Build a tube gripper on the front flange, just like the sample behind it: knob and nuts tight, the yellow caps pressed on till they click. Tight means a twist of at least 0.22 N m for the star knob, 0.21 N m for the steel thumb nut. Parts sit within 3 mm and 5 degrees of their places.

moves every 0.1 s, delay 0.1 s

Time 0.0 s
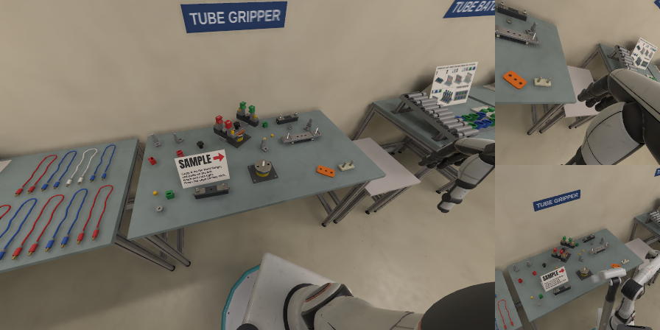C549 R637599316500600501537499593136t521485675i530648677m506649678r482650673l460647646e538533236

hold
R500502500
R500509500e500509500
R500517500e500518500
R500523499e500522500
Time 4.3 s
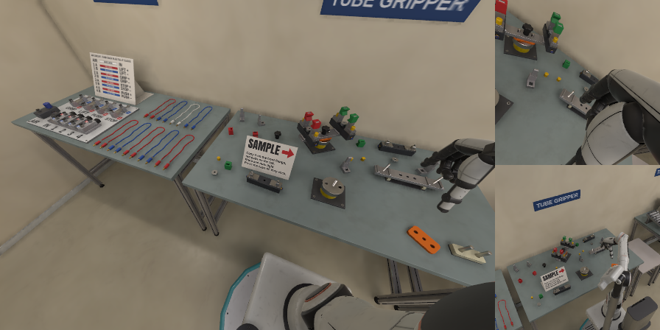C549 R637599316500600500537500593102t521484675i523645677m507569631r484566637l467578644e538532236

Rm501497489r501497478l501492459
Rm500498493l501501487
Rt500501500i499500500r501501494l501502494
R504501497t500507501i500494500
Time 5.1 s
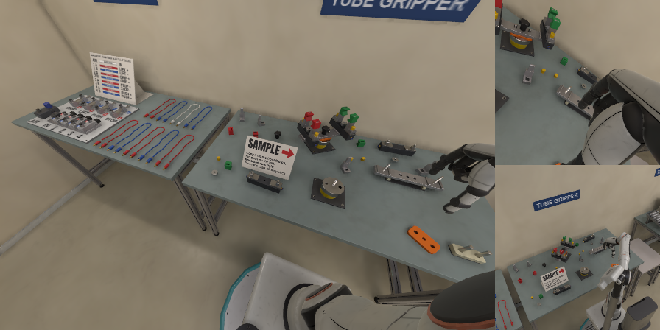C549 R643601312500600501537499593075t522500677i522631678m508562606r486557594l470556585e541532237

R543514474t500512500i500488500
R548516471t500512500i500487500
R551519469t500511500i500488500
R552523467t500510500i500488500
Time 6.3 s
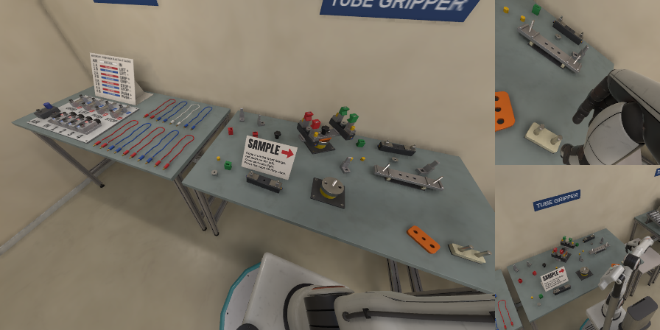C549 R695631279499600501536499593020t521535676i523592677m509561604r486557593l470556584e588541243

R499512500t500504499i500497499m500500501r500501500l500500501
R498505500t500501500i500501500m500500501r501500500
Rr500499500
Ri499503501r500499500
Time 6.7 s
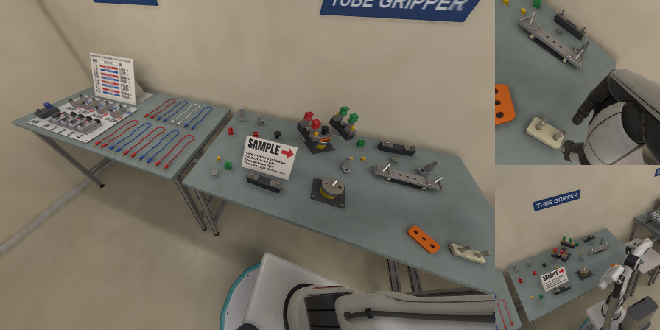C549 R696636279500600501536499593018t522538676i522593678m509562605r486557594l470556585e590542243

hold
Rr500501500
hold
R499498501
R498498501
R498498501
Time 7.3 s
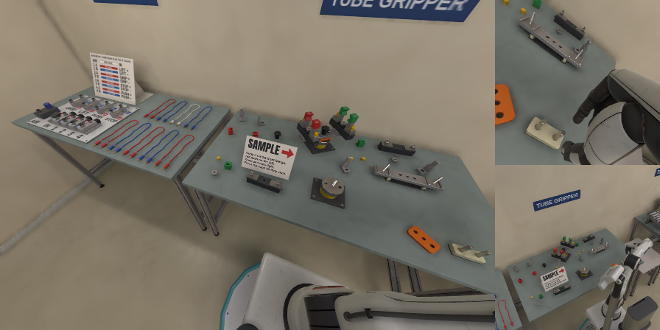C549 R696636279500600501536499593020t521537676i522595678m509562606r486557594l470556585e589542243

hold
hold
R500504503
R500509505
R500516506
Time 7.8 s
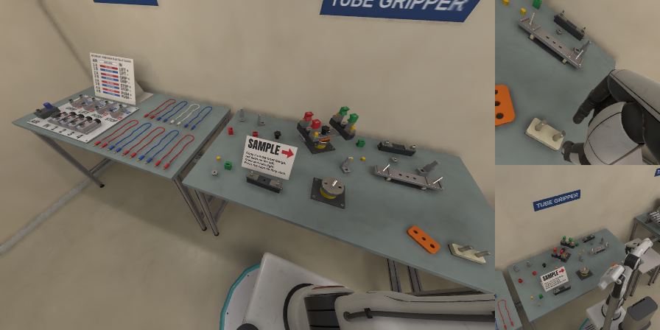C549 R696636280500600501536499593020t521537676i522595678m509562606r486557594l470556585e590542243

R501519505
R500519503
R499516500
R498512500
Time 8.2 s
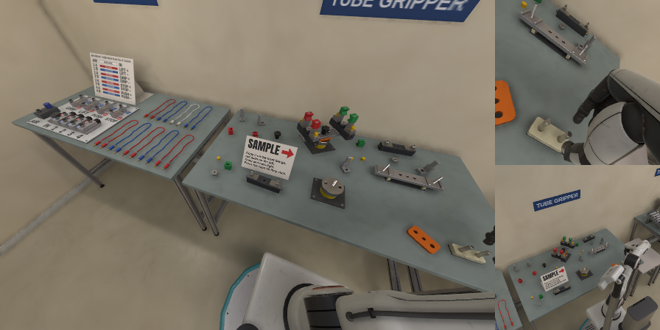C549 R696644282500600500536500593020t521537676i522595678m509562606r486557594l470556585e592544244

R498508500
R498503500
hold
hold
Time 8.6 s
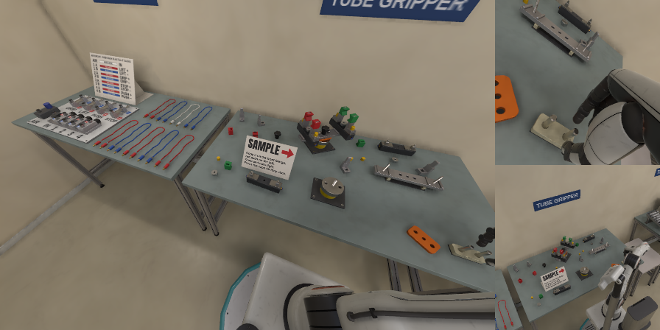C549 R696648282500600501536499593020t521537676i522595678m509562606r486557594l470556585e593544244

R498498501t500502500i500496500
R497498502t500505500i500494500
Ri500494500
Rt500504500i500493500
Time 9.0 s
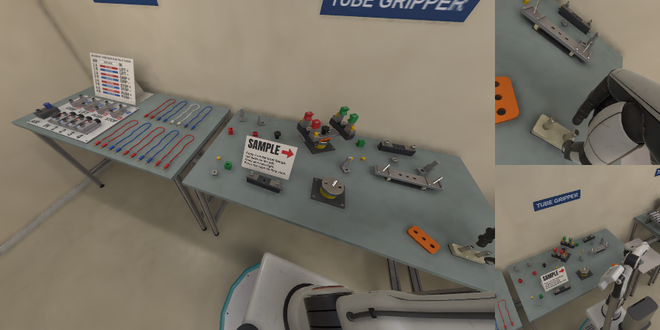C549 R696648282500600501536499593016t522540676i522592679m509562606r486557594l470556585e593544244

R499499500t500504500i501493500
Ri501493499
Rt500504500i501493499
Rt499504500i500495500
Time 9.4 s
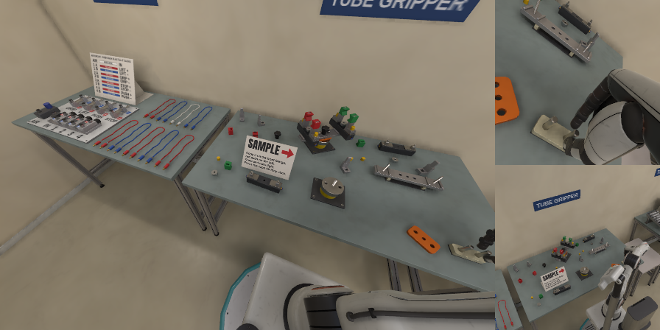C549 R696648282500600501536499593006t522545676i523582678m509562606r486557594l470556585e593544244

Rt500504500i500496500
Rt500504500i500496500
Rt500501500i500498500
Rt500506498i501494498m500500498r500500498l500500499
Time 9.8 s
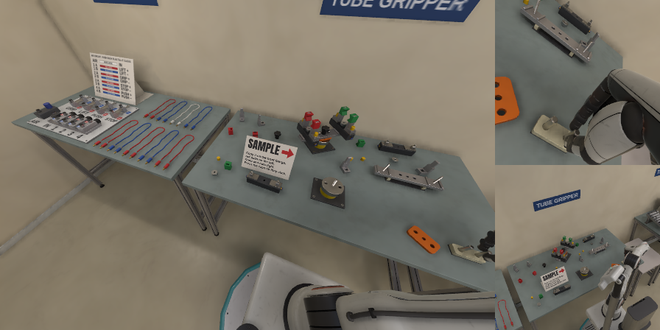C549 R696648282500600501536499593000t521549677i523579678m509562606r486557594l470556585e593544244

Rt501512496i502488495m500499495r500500496l501500496
Rt502516495i503484494r500500496
Rt502516495m500500495r500500496l501501496
Rt502517495i503484494m500500495r500500496l501501496
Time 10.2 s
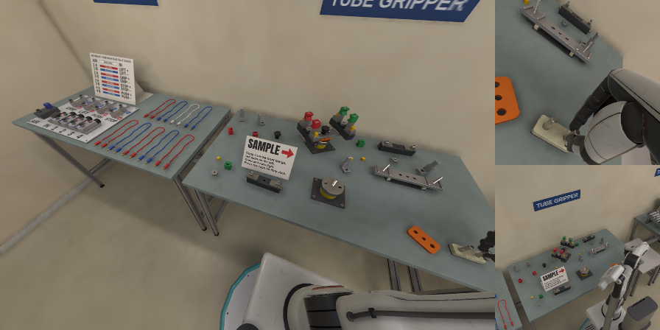C549 R696648282500600501536499593000t521550676i523577678m509561601r486557590l470556581e593544244

Rm500500496r500500496
Ri502483494m500500496r499501496l500501497
Rt502517494i502483493m500500496r499501496l500501497
Rm500500496r500501496l500501497
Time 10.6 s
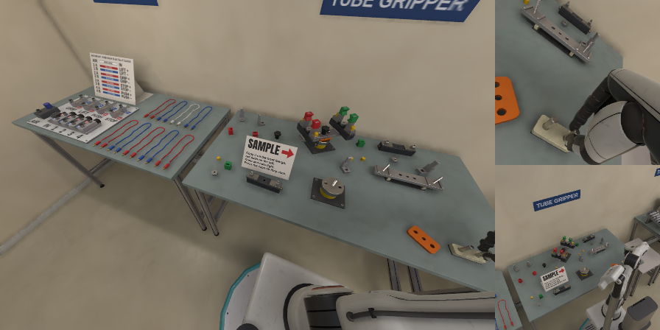C549 R696648282500600501536499593000t521550676i523577678m509561595r486558585l470557577e593544244

Rm500500496r500501497l500501497
hold
Rm500501497r499502498l500501498
R499498500
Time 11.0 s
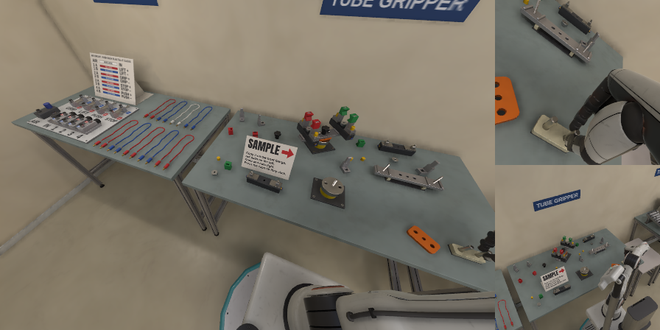C549 R696648282500600501536499593000t521550676i523576678m509562591r486558581l469559573e593544244

R499494500m500502498r499502499
R499488501
R498481501
R496474502500499500500
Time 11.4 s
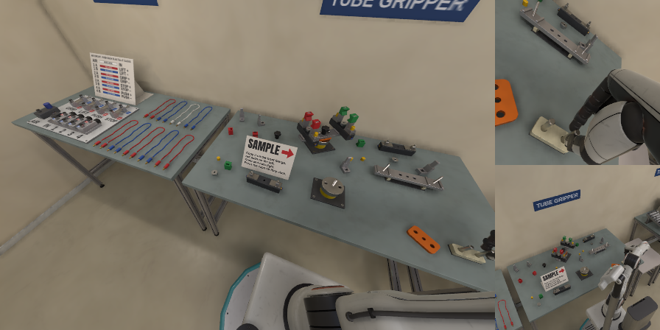C549 R695645282500600501536499593000t521550676i523576678m509564589r485560580l469559572e592544244

R491469507500498500500
R484468513500497501500
R473467522500496501500
R463469529500495500500
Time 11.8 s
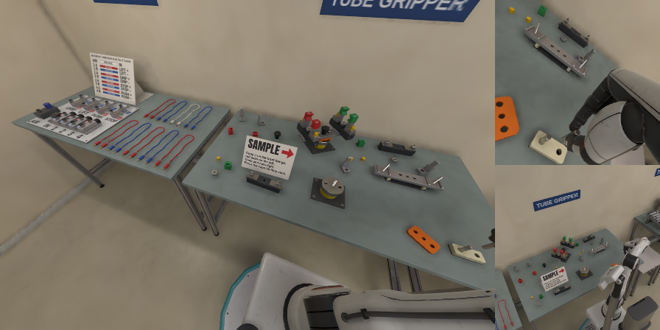C549 R691632286500600501533499594000t521550676i523576678m509564589r485560580l469559572e586541244

R456475532500493500500
R453481533500492501500
R452486534500492501500
R451488534501492501500
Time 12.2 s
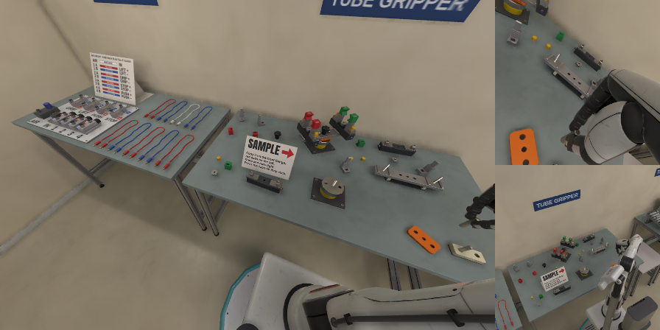C549 R674622299501600501525499597000t521550676i523576678m509564589r485560580l469559572e572535246

R450491534501492501500t503518495i503484494r500501499
R448493534501492501500
R446496534500492502500
R446499533501492502500
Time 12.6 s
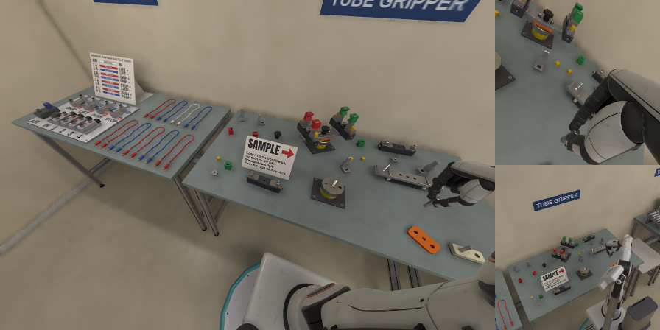C549 R649618316501600501511499599000t521551676i524577678m509564589r486561579l469559572e558532245

R446500533501492501500
R446501530501492501500
R447503528501492501500
R447505528501493501500
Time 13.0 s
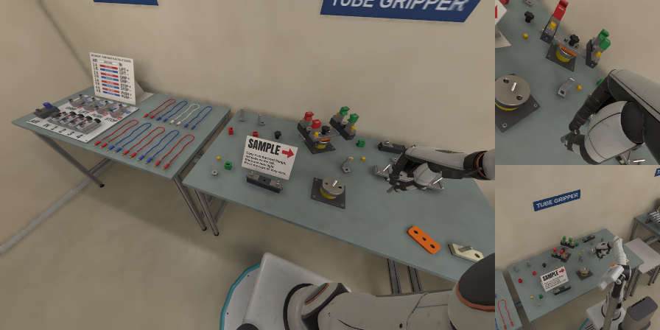C549 R626619330501600500499500600000t521551676i524577678m509564589r486561579l469559572e548532241

R450506526501493502500
R453508523501493502500
R462511519502495501500
R469515515502496501500
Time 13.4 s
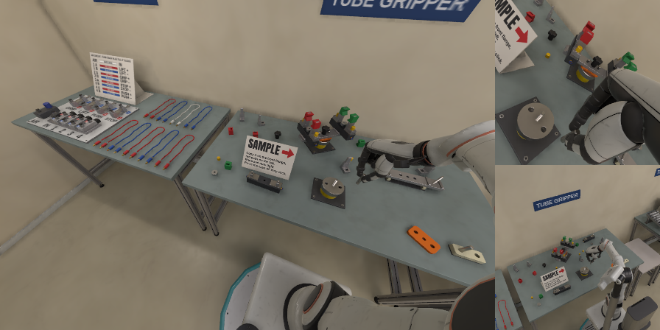C549 R605622341500600500489500599000t521551676i524577678m509564589r486561579l469559572e544532237

R479517510501497501500
R488518506501498501500
R495515503
R499509502t504517494
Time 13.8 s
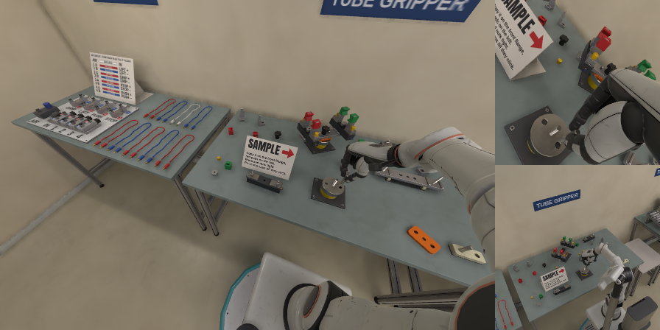C549 R596629345500600501485499599000t521551676i524577678m509564589r486561579l469559572e545532236

R500504500
R500501499
hold
hold
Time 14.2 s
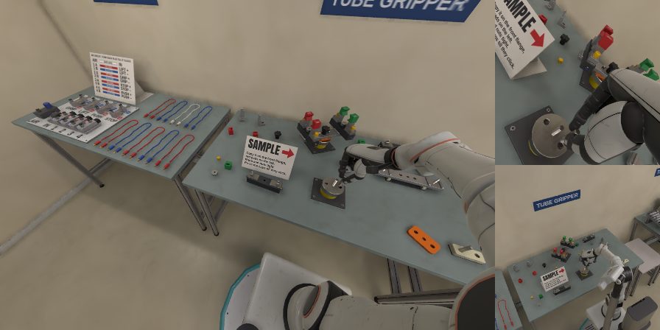C549 R596631345499600501485498599000t522551676i524577678m509564589r486561579l469559572e545532237

hold
hold
R501500499
hold
hold
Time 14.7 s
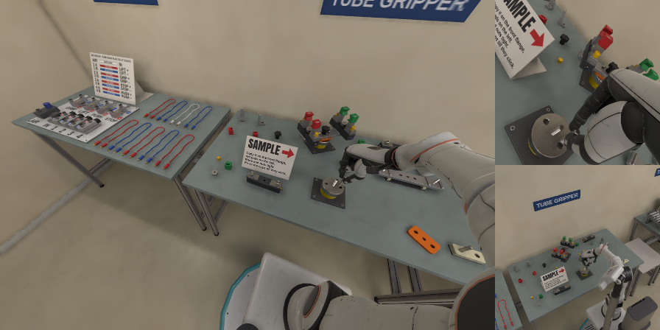C549 R597631345499600502485498599000t522551676i524577678m509564589r486561579l469559572e545532237

hold
R502500496501500500500
R503501493502500499500
R503502494502500499500
R502503497
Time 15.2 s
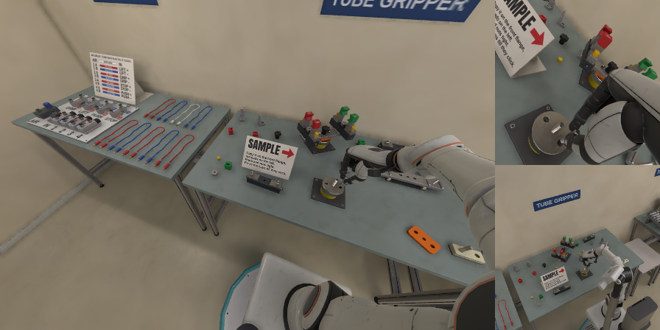C549 R597631344500600503485497599000t522551676i524577678m509564589r486561579l469559572e544532236

hold
R500500499
hold
hold
